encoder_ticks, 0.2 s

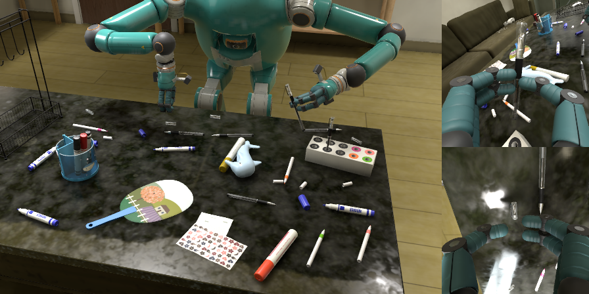R joints 96 67 -49 124 80 -99 73, 487 -165 518, 0 1 -100, 100 5 0, 18, tips 0 -18 129, 12 17 130, -12 17 130. L joints 17 81 15 119 144 -17 -9, 575 258 626, 66 -73 -20, -73 -53 -44, 3, tips 0 13 129, 12 -7 130, -12 -7 130. Torso joints 104. Base. Camera 1755 290 1277, -81 -17 -57, -21 98 0
3145,2812,1492,3455,2958,921,2875,18,0,-18,129,12,17,130,-12,17,130,2246,2970,2219,3406,3682,1850,1948,3,0,13,129,12,-7,130,-12,-7,130,104,0,0,2048

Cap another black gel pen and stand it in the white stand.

3147,2809,1486,3453,2954,917,2864,18,0,-18,129,12,17,130,-12,17,131,2192,2793,2323,3380,3665,1752,2045,0,0,-1,122,12,6,121,-12,7,120,105,0,0,2048
